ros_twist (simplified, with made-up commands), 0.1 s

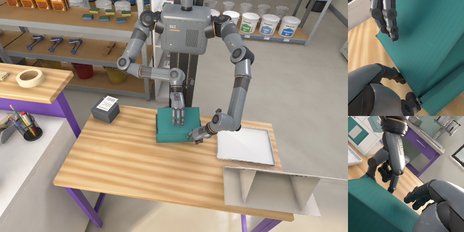R 538 33 919, 10 2 -99, 98 19 10, 94, tips 17 -7 123, 29 102 124, 6 103 124, -18 102 121. L 630 157 853, -15 15 -98, -8 98 17, 3, tips 35 -56 109, 29 -109 121, 6 -41 64, -13 -37 59. Base. Camera 1311 75 1752, -68 -6 -73, -13 99 3

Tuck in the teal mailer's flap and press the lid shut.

right_twist: {linear: {x: 0.000, y: 0.000, z: 0.000}, angular: {x: 0.00, y: 0.00, z: 0.00}}
right_gripper: {position: 0.090}
right_thumb: {thumb_x: 0.000, thumb_y: 0.000, thumb_z: 0.000}
right_index: {index_x: 0.000, index_y: 0.000, index_z: 0.000}
right_middle: {middle_x: 0.000, middle_y: 0.000, middle_z: 0.000}
right_ring: {ring_x: 0.000, ring_y: 0.000, ring_z: 0.000}
left_twist: {linear: {x: 0.000, y: 0.000, z: 0.000}, angular: {x: 0.00, y: 0.00, z: 0.00}}
left_gripper: {position: 0.003}
left_thumb: {thumb_x: 0.000, thumb_y: 0.000, thumb_z: 0.000}
left_index: {index_x: 0.000, index_y: 0.000, index_z: 0.000}
left_middle: {middle_x: 0.000, middle_y: 0.000, middle_z: 0.000}
left_ring: {ring_x: 0.000, ring_y: 0.000, ring_z: 0.000}
cmd_vel: {linear: {x: 0.000, y: 0.000}, angular: {z: 0.00}}
